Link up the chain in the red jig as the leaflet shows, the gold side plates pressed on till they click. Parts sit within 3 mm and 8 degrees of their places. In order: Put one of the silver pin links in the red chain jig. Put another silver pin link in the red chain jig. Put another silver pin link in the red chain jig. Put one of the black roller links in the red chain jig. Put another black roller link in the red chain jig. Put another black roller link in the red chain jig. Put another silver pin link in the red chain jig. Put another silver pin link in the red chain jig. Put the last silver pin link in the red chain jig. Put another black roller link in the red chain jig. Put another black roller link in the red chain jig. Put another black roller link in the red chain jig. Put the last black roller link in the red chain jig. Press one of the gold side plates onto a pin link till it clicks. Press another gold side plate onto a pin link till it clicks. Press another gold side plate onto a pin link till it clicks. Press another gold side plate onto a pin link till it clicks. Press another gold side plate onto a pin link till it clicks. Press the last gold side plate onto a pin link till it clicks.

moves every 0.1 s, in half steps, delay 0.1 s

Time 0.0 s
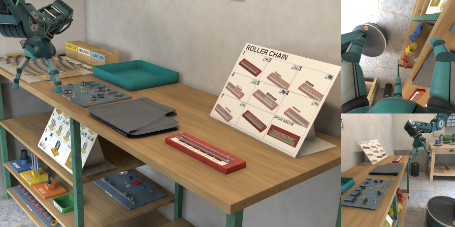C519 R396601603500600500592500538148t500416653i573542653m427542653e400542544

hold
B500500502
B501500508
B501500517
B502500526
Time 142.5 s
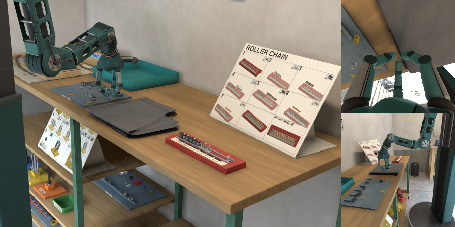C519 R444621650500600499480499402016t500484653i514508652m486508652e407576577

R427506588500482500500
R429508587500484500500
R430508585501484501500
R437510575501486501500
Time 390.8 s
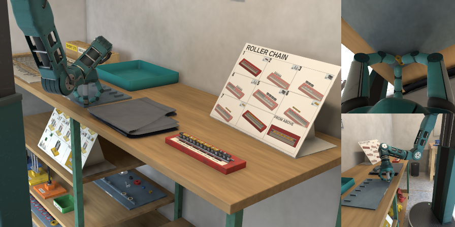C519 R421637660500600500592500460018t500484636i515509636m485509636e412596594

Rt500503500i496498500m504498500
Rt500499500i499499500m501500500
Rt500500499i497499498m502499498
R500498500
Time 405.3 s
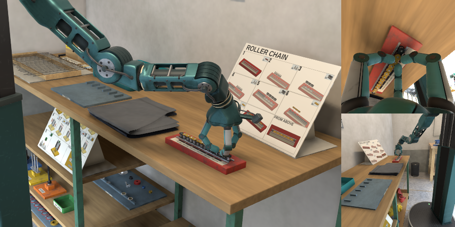C519 R539629536500600500422500437015t500483636i513508636m487508636e463570545

Ri500498499m501498498
Ri500498500m501498499
Ri500498500m501498499
Ri500498500m501498499
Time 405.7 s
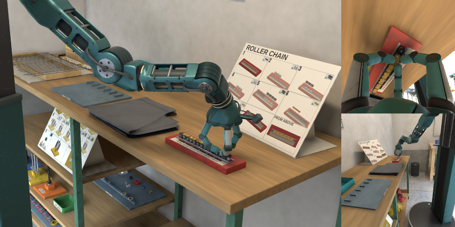C519 R539630536500600500422500437015t500483636i513508636m487508636e463570545

Ri500498499m501498499
Ri500498499m501498499
R500504500i500498499m501498499
R500506500i500498500m501498499
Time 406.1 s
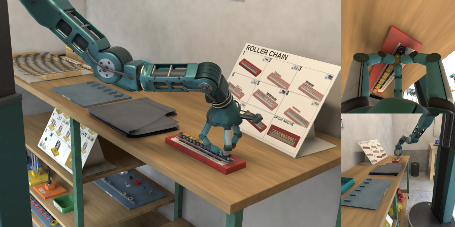C519 R539630536500600500422500437015t500483636i513508636m487508636e463570545

R500508500i500498500m501498499
R500510500i500498500m501498499
R500510500i498499499m502498499
hold
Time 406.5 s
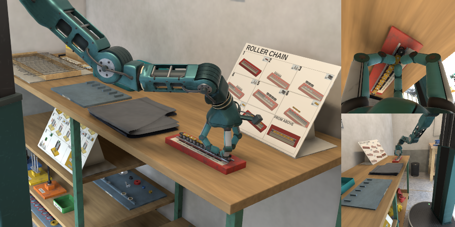C519 R539630536501600500422501437014t500484635i513507635m487507635e463570545

R500504500
R500502500
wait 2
Rt500501500
Ri499500500m501500500
R500502500t500499500i501500500m499500500
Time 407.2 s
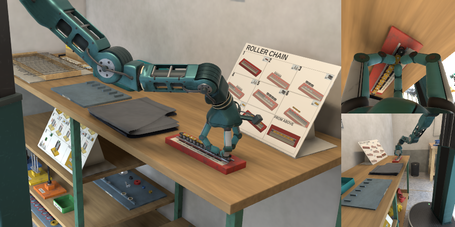C519 R539630536500600500422500437014t500484635i513507635m487507635e463570545

hold
Rt500498500i502501500m498501500
Rt500497500i503502500m497502500
Rt500495501i504503501m496503501
Rt500492502i508504502m492504502
Rt500493502i508505502m492505502
Rt500497501m492505502
Ri501501500m498501500
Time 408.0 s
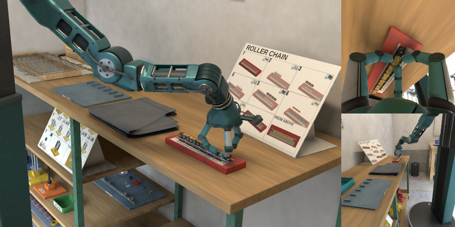C519 R539630536500600500422500437028t500477636i519511636m482511636e463570545

R500492500t500501500m501500500
R499482501
R500470500
R500464500
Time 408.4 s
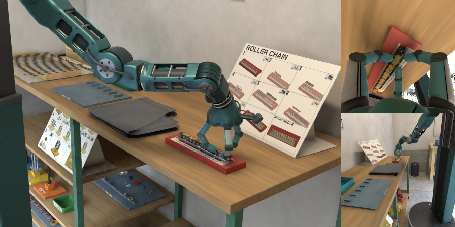C519 R539629536500600500422500437031t500477636i520512636m479512636e462570545

R500470500
R500486500
hold
R500500500
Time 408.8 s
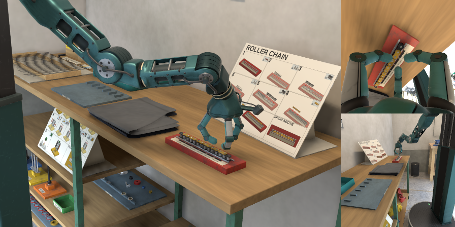C519 R539623536500600500422500437030t500477636i520512636m480512636e463570545

hold
hold
R500480500
R500460500t500497500i503501500m497501500
R501442501t500491500i507504500m493504500
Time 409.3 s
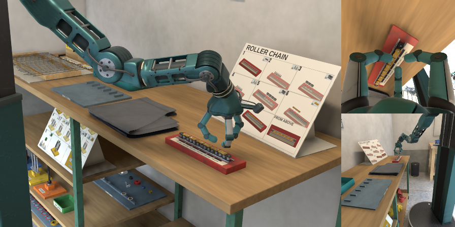C519 R539621536500600500422500437030t500477636i520512636m480512636e463570545

R503436503t500488505i512507507m488507507
R504428504t500485512i512507512m485509514
R504428504t500482515i513507513m484509515
R504446504t500481511i516509510m486508509
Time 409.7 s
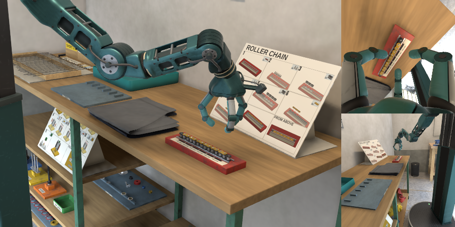C519 R540607536501600500422500437060t500462645i532519645m466520646e465567545

R503466503t500486505i514508506m489507504
Rt500492501
R500494500
Ri501501500
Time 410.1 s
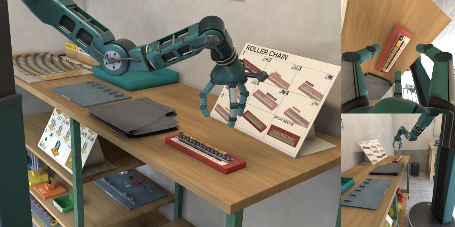C519 R540601537500600500422500437092t500446653i547527653m453527653e467564544

hold
hold
hold
hold
